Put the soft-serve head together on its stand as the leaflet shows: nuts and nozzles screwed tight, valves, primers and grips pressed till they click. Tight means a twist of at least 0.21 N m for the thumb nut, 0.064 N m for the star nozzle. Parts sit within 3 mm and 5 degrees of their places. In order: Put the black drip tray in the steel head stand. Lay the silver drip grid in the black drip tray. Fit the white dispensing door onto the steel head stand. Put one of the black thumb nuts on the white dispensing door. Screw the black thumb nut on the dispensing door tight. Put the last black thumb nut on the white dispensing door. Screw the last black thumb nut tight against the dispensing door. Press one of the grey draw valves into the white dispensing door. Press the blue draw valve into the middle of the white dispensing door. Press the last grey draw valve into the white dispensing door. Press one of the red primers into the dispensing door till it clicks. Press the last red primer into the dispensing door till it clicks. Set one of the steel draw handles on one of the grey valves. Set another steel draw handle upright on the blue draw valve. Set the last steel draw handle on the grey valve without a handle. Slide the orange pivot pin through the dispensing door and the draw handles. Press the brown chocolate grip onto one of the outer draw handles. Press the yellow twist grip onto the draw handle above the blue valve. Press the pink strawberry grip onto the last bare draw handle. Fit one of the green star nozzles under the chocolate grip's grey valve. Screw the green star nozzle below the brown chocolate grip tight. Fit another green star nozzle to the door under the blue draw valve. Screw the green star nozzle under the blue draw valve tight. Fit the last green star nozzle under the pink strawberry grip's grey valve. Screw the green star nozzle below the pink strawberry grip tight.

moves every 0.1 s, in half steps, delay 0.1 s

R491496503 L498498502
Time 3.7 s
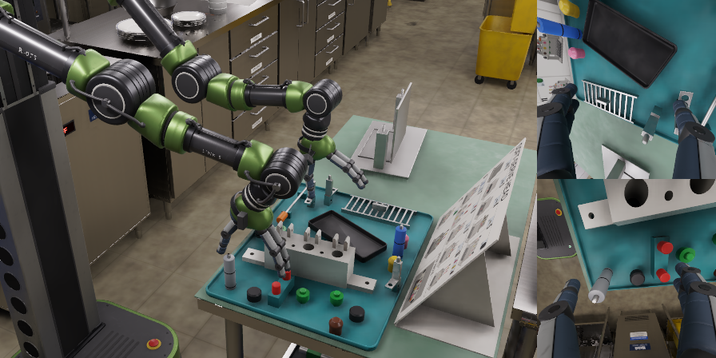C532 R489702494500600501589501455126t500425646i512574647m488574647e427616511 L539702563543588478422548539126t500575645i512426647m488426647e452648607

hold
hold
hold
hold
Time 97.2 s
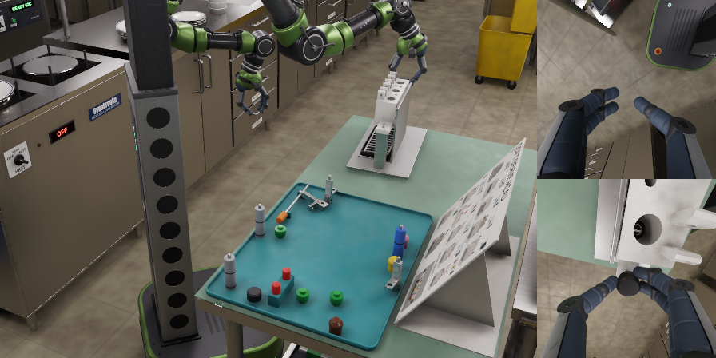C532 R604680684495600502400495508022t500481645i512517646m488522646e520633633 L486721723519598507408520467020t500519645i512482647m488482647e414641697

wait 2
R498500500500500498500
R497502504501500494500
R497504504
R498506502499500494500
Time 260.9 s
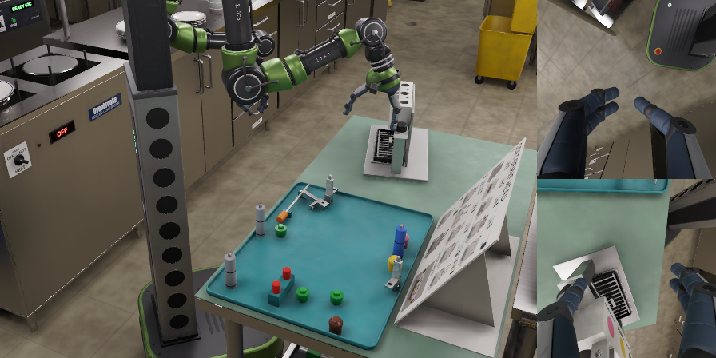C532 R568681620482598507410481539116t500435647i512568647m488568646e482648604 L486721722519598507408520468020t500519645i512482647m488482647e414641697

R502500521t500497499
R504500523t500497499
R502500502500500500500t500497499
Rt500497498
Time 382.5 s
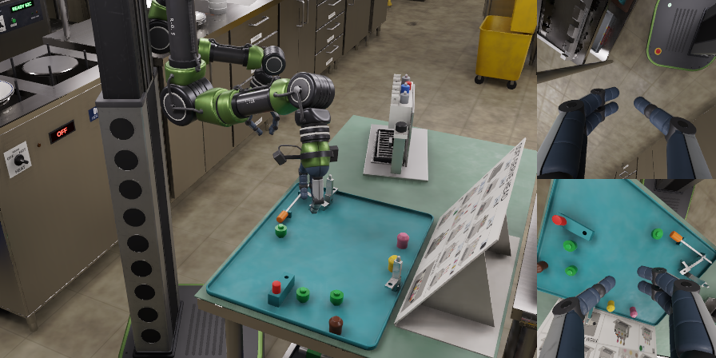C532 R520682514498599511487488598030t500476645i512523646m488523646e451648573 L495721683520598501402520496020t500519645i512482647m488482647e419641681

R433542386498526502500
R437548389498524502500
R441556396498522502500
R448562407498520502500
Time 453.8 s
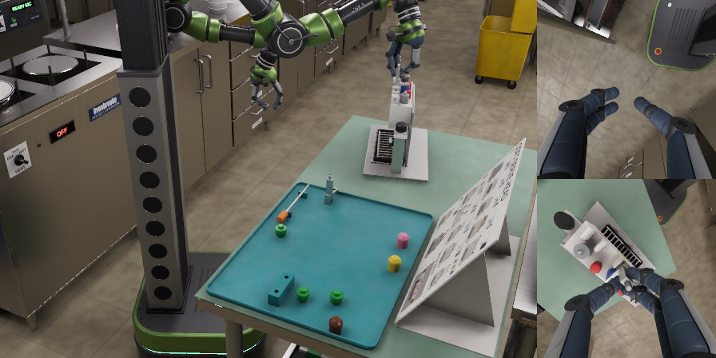C532 R591660651487599505436488576000t500489645i512509647m488499643e508629637 L499721732520598500402520498020t500519645i512482647m488482647e422641731

Rt500497499i500503499m500504499
Rt500494500i500506500m500508501
Rt500490500i500510499m500514502
Rt500493501i500508500m500514504
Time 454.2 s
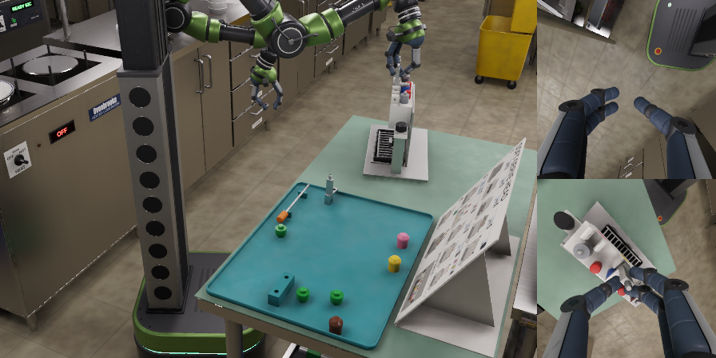C532 R591660651487599505436488576007t500485644i512514647m488504643e508629637 L499721732520598500402520498020t500519645i512482647m488482647e422641731

Rt500497501i500504500m500511503
Rm500507502
R496496497
R498484498
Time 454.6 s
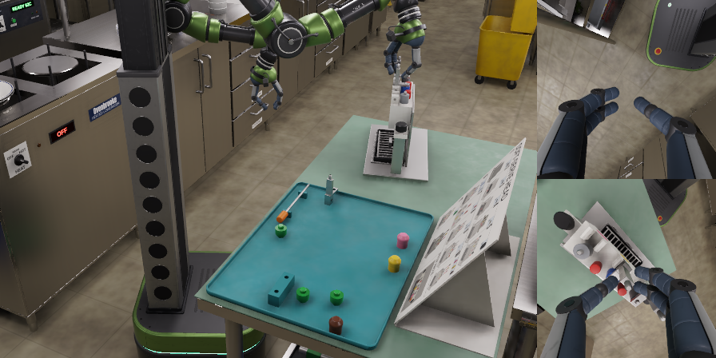C532 R591660651487599505436488576021t500480646i512519647m488517646e508629637 L499721732520598500402520498020t500519645i512482647m488482647e422641731

R498466500
R498444500
R495428495501504496500
R487424483502516488500
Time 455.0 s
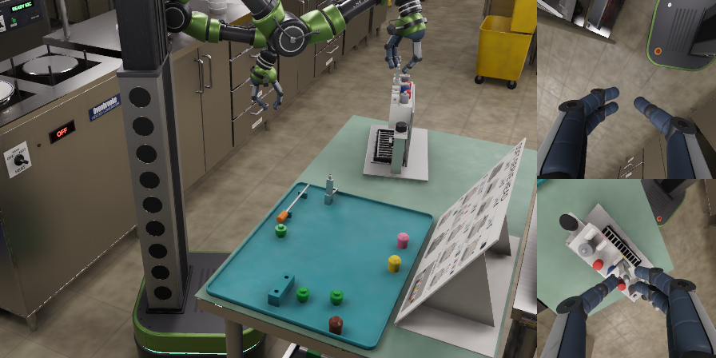C532 R591654651488599505436488576022t500480646i512519647m488518646e509628638 L499721732520598500402520498020t500519645i512482647m488482647e422641731

R479436470506532477500m500501500
R473462457510548465500
R472486450516560458500
R475504449521568453500
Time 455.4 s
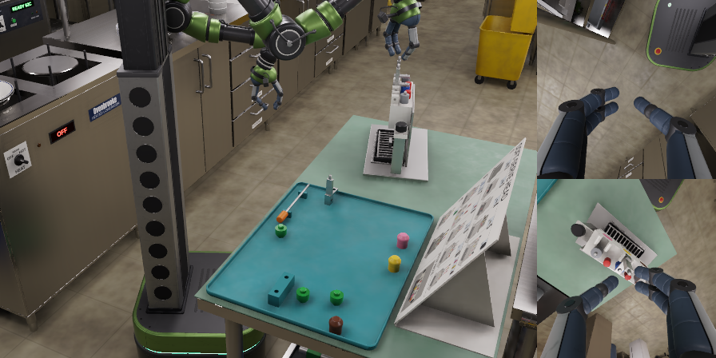C532 R589644646504599510451493587022t500480646i512519647m488519646e507630636 L499721732520598500402520498020t500519645i512482647m488482647e422641731

R478512451525570452500
R481518456529570452500
R483522456534568455500
R483524458538566456500
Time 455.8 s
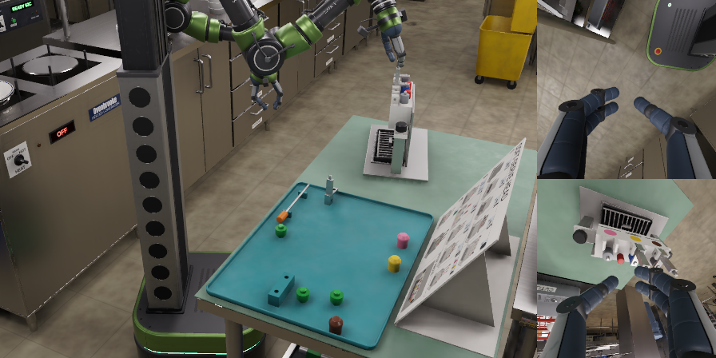C532 R586646638537591517488487598022t500480646i512519647m488519646e494639630 L499721732520598500402520498020t500519645i512482647m488482647e422641731

R483526458542564457500
R483526458546564461500
R483528456548564468500
R483528456552566481500
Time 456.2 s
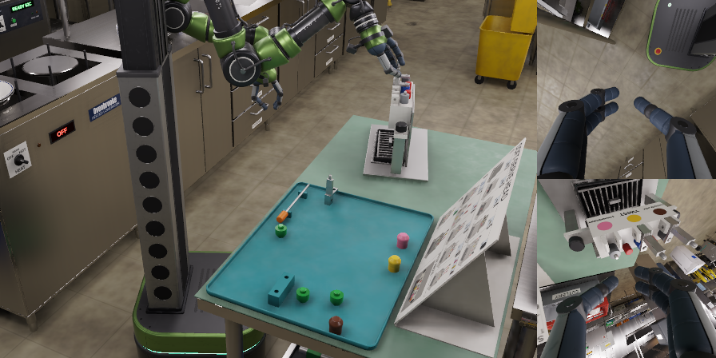C532 R584651631564574518518462591022t500480646i512519647m488519646e479644625 L499721732520598500402520498020t500519645i512482647m488482647e422641731

R483530456554568491500
R483528456557568500500
R482530454559568502500
R480530454559568502500
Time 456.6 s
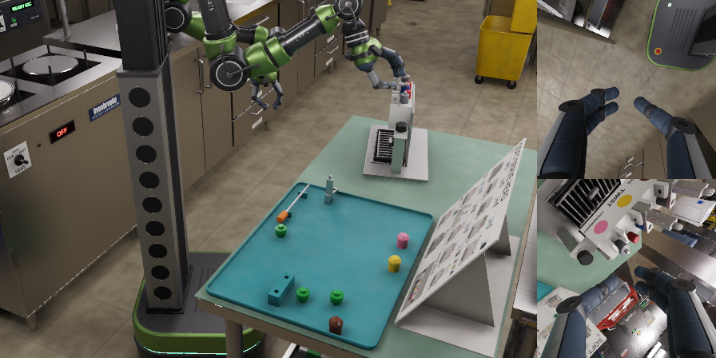C532 R582655623575565513547435560022t500480646i512519647m488519646e472646623 L499721732520598500402520498020t500519645i512482647m488482647e422641731

R478530453559568500500
R476532455559568498500
R473532457559566498500
R471532456558566496500
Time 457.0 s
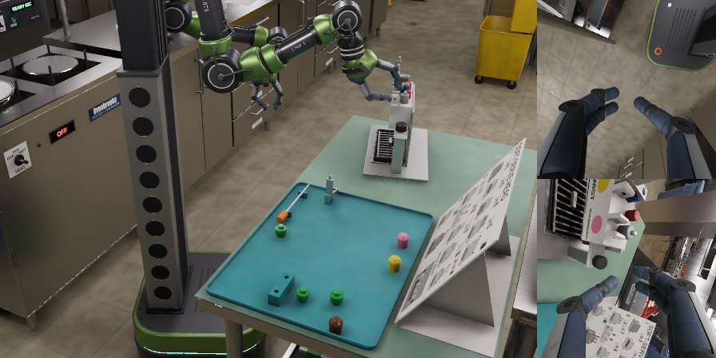C532 R579661615578562504562422512022t500480646i512519647m488519646e468647621 L499721732520598500402520498020t500519645i512482647m488482647e422641731

R469530458558566496500
R467530458558568496500
R465532459558568494500
R463532459558568492500
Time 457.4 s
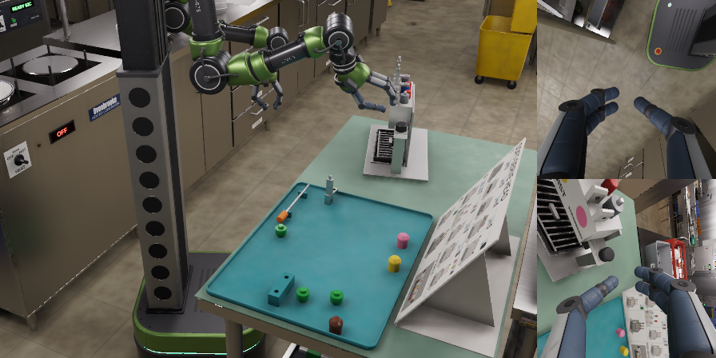C532 R574666608579561494555426462022t500480646i512519647m488519646e461647620 L499721732520598500402520498020t500519645i512482647m488482647e422641731

R459532458558568492500
R457532458559568490500
R454532459557568490500
R452534461555568488500
